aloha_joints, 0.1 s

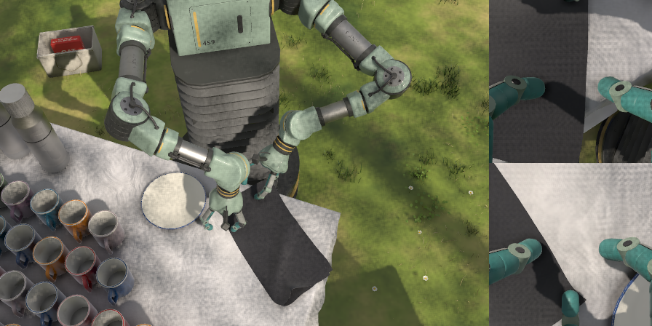R joints 91 11 -117 84 -118 86 -2, 534 -80 19, 7 -19 -98, -63 -77 10, 60, tips 0 -38 147, 33 19 147, -33 19 147. L joints 71 40 -105 121 -156 48 -33, 435 31 6, 31 -57 -76, -58 -75 32, 55, tips 0 36 146, 30 -17 146, -30 -17 146. Torso joints 277. Camera 1193 -54 1278, -56 4 -83, 15 99 -5
[1.231, 0.695, -1.837, 2.118, -2.727, 0.830, -0.569, 0.38, 0.000, 0.036, 0.146, 0.030, -0.017, 0.146, -0.030, -0.017, 0.146, 1.597, 0.199, -2.048, 1.460, -2.060, 1.500, -0.041, 0.42, 0.000, -0.038, 0.147, 0.033, 0.019, 0.147, -0.033, 0.019, 0.147, 0.277]

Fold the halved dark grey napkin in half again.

[1.232, 0.704, -1.838, 2.128, -2.727, 0.830, -0.570, 0.34, 0.000, 0.033, 0.146, 0.026, -0.015, 0.146, -0.027, -0.016, 0.146, 1.594, 0.200, -2.052, 1.463, -2.068, 1.497, -0.033, 0.43, 0.000, -0.037, 0.147, 0.033, 0.019, 0.147, -0.033, 0.020, 0.148, 0.277]
